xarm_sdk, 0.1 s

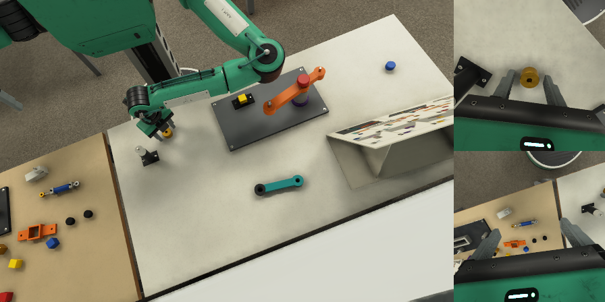R 399 -292 320, 0 0 -100, 0 100 0, 110. L 432 67 24, 1 0 -100, -57 82 0, 53. Camera 899 310 891, -36 -5 -93, 23 96 -14
right.set_servo_cartesian([399.0, -292.1, 320.0, -180.0, -0.1, 180.0])
right.set_gripper_position(850)
left.set_servo_cartesian([431.8, 67.3, 23.8, -179.9, 0.3, -145.0])
left.set_gripper_position(410)

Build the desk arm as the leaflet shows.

right.set_servo_cartesian([399.2, -292.2, 319.9, -179.9, -0.1, 180.0])
left.set_servo_cartesian([432.0, 67.5, 18.3, -179.9, 0.4, -145.0])
